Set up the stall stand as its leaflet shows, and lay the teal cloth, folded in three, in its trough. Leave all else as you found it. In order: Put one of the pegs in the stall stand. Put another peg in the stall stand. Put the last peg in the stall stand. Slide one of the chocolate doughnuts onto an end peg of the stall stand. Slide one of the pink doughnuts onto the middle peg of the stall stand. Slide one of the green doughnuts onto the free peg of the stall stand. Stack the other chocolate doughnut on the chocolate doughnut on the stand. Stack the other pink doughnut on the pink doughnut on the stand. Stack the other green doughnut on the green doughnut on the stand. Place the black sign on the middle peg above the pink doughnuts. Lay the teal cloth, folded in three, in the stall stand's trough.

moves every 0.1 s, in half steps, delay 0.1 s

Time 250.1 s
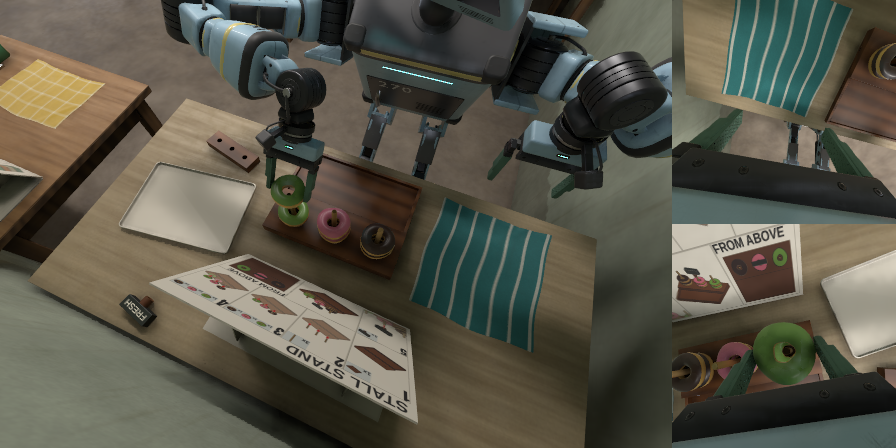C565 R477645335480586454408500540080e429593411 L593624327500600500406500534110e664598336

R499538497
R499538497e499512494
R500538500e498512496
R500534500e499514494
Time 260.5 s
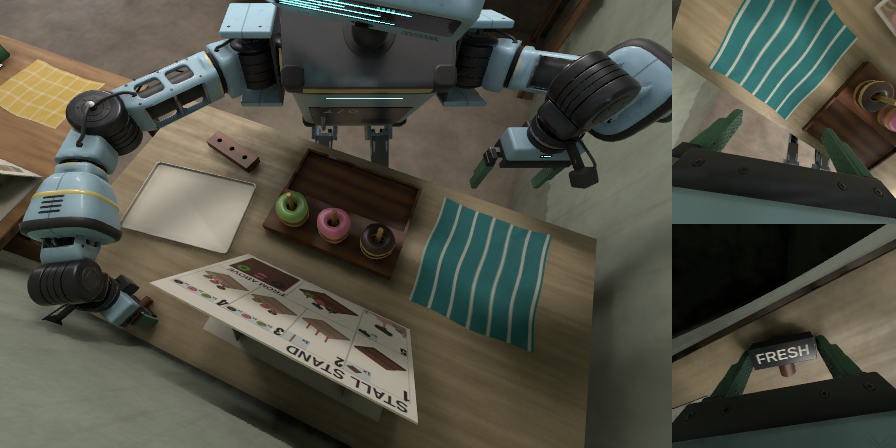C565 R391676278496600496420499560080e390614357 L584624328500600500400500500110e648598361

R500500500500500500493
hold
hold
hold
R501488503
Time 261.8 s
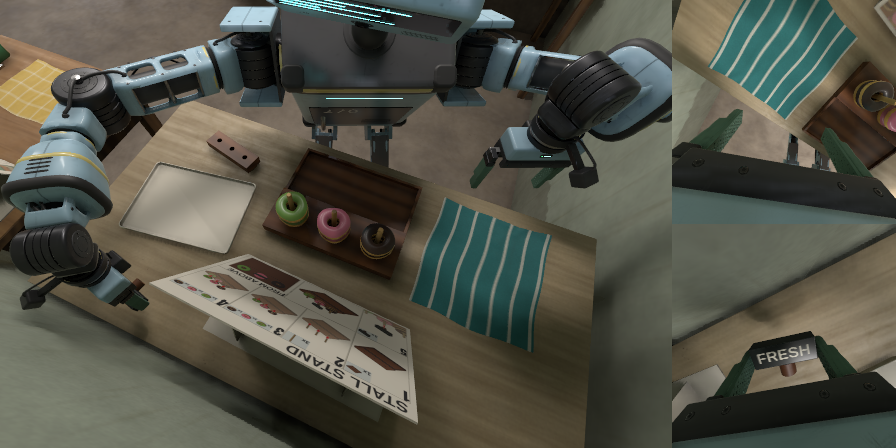C565 R394660285492599489419500558079e385608366 L584624328500600500400500500110e648598361

R515464542484494509500
R514468539487494508500
R510472534490496508500
R509478526491498506500
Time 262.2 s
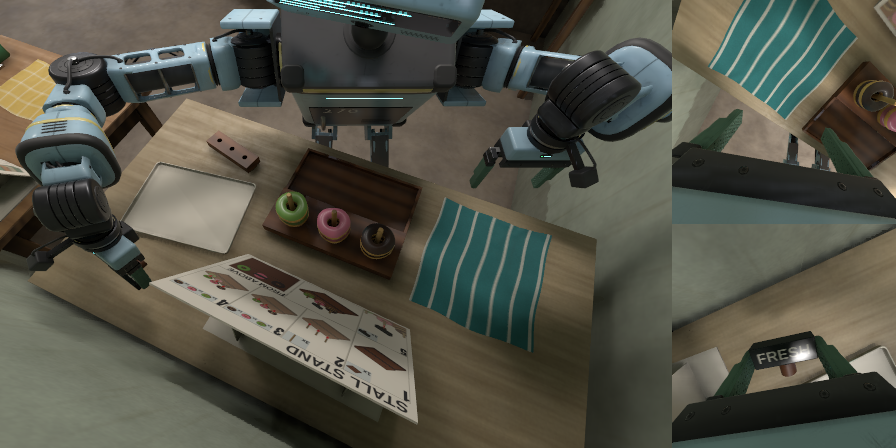C565 R397653294486596478416500555079e379609378 L584624328500600500400500500110e648598361

R506484519492498504500
R503492509
R501498503
R500500500
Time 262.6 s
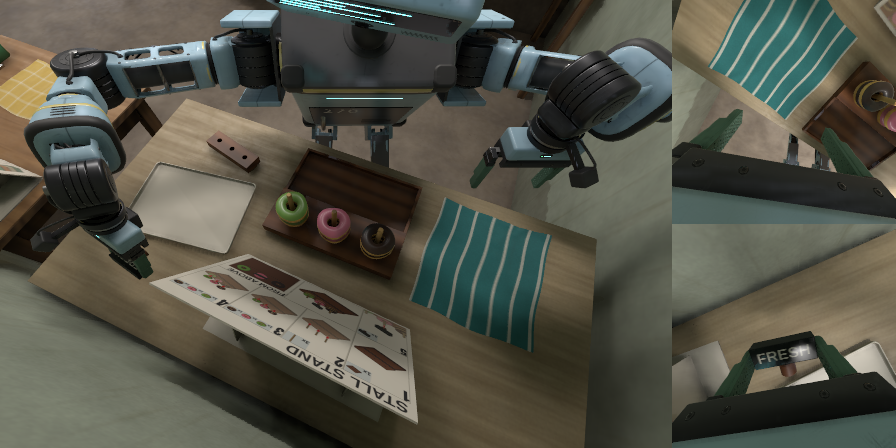C565 R398650297483595473416500554079e377609383 L584624328500600500400500500110e648598361

hold
B499501499
B497504496
B492509490
B485515482
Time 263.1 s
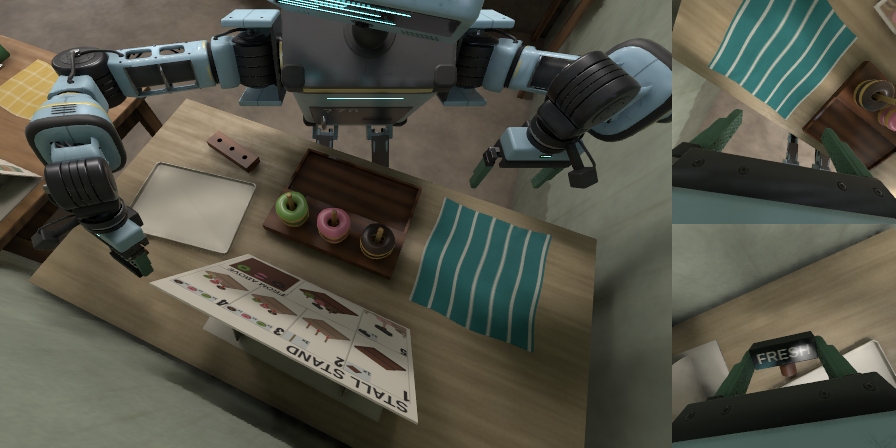C565 R397650299483595474416500555079e378609384 L584624328500600500400500501110e648598361

B479521475
B475526469
B471530465
B469533461
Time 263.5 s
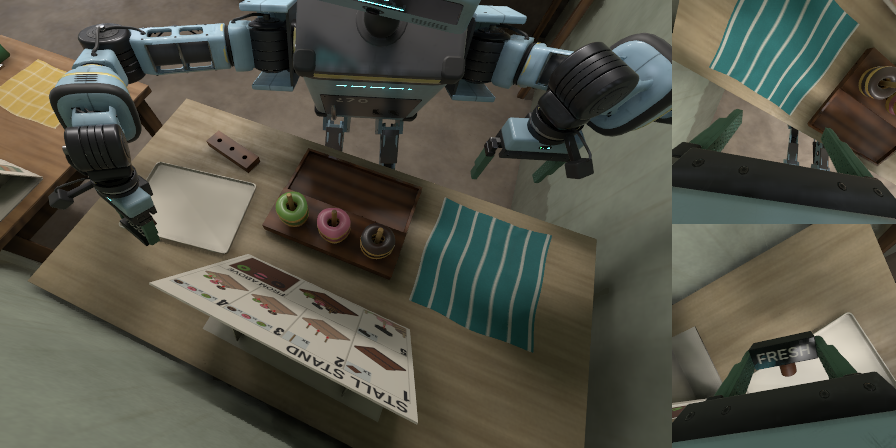C565 R397650319481595475421500561079e384609402 L586624333500600500400500509110e652598360

B467535459
B467536458
B467536459
B469534460
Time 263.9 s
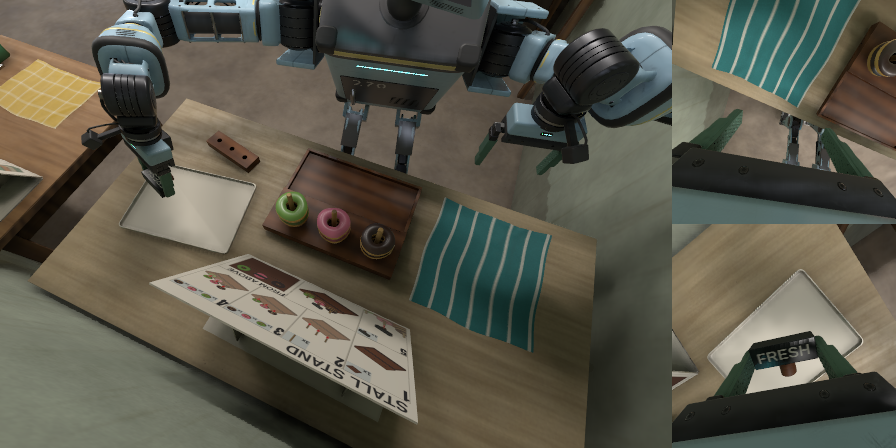C565 R401650349478595478429500571079e397609433 L590624339500600500402500522110e658598358

B471530464
B475526469
B480522474
B485516480
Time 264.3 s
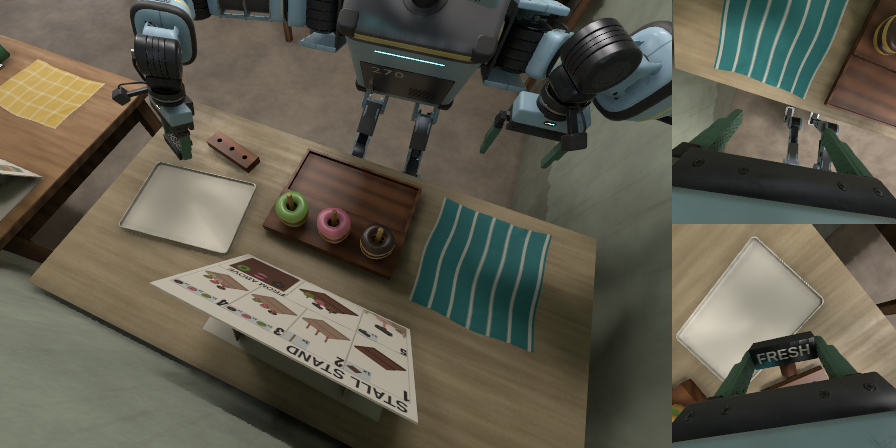C565 R406650374476595480437500578079e412609459 L593624344500600500405500532110e663598355

B490510488
hold
hold
hold
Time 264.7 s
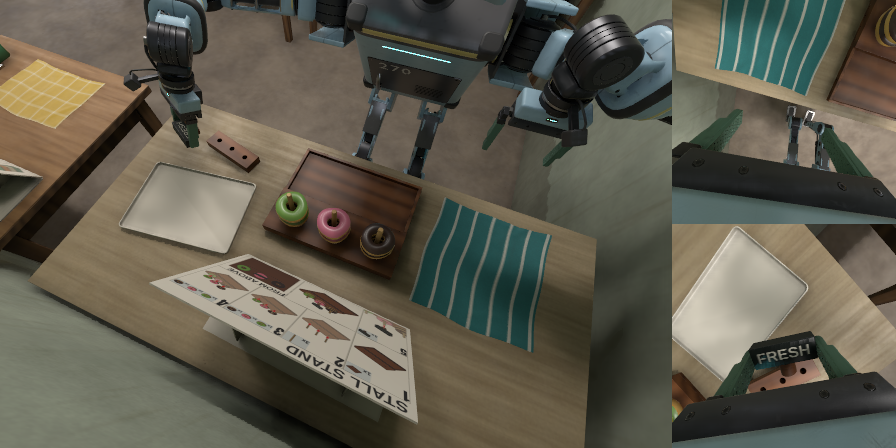C565 R408650381475595481440500580079e419609468 L594624346500600500406500535110e665598354

hold
hold
R511494495498498503500
R522492486493496507500
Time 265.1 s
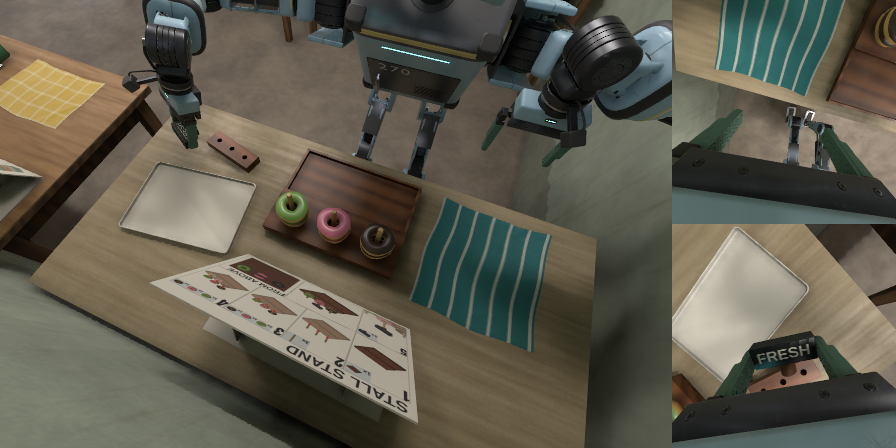C565 R408650381475595481439500580079e418609468 L594624345500600500406500535110e665598354

R536486476489496512500
R545482470485494514500
R554478464483492517500
R559476463482492519500
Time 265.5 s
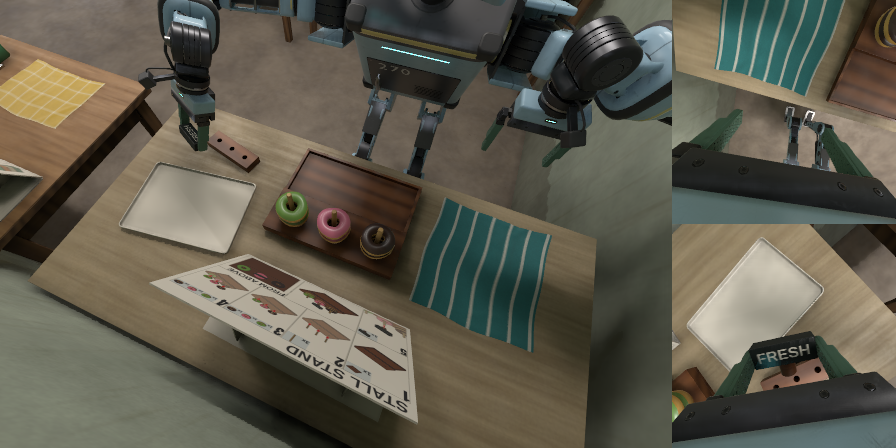C565 R417646375467590471436501577079e418609467 L594624345500600500406500535110e665598354

R563476461480492518500
R565474460480492518500e503484468
R563474461482492519500e506478460
R562474463482492519500e508478457
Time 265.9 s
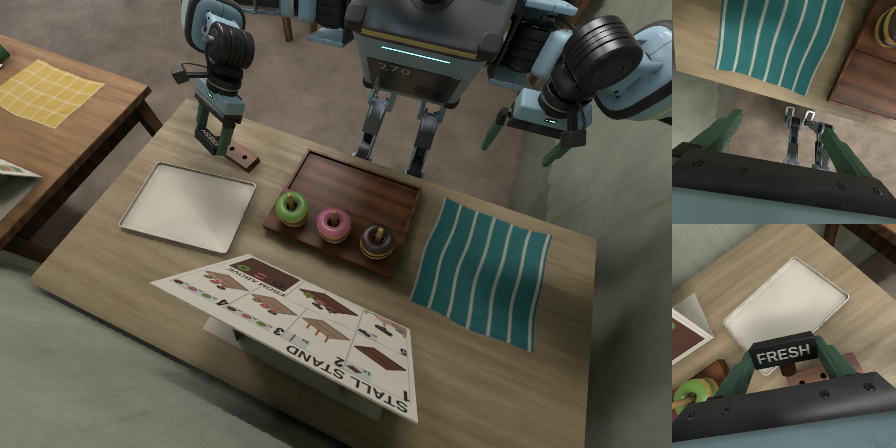C565 R431641367457579456431502573079e419606460 L594624345500600500406500535110e665598354

R563476461482490519500
R565478460479490520500
R566480458479492520500
R563480458480492518500
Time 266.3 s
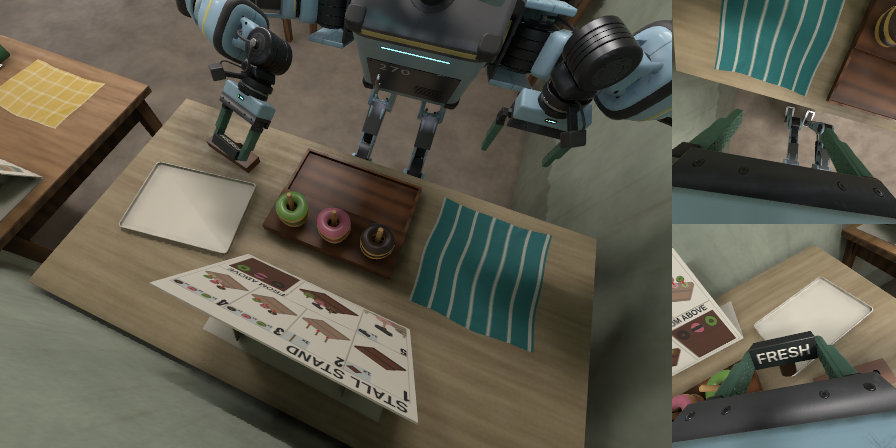C565 R445636358449564443426502568079e421602450 L594624345500600500406500535110e665598354

R563482458480490518500e520486439
R566484458479488517500e526484438
R566488458480490515500
R566492461480490515500
